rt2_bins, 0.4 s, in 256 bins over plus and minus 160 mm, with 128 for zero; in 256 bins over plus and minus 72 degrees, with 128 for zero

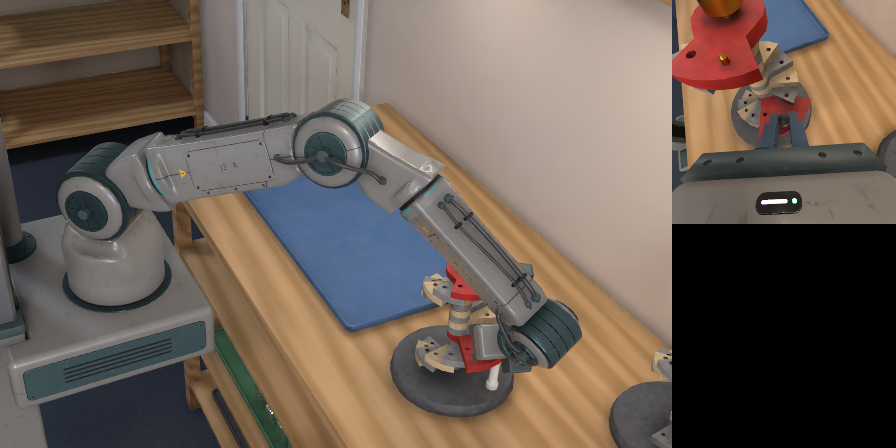R 526 -351 117, 23 67 -71, 95 -32 0, 15. Base. Camera -186 -1152 1024, 40 73 -56, 89 -46 3

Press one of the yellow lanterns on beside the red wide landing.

0 128 128 129 128 128 128 254 128 128 128
